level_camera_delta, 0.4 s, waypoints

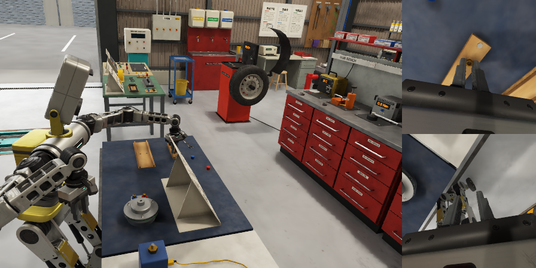R -358 654 758, 0 100 0, -39 0 -92, 29. L -115 851 1610, 0 100 0, -80 0 -60, 12. Base. Camera 886, 3 41 91, 100 -6 0

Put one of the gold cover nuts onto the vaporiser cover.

L495449496500499500497 B500500500
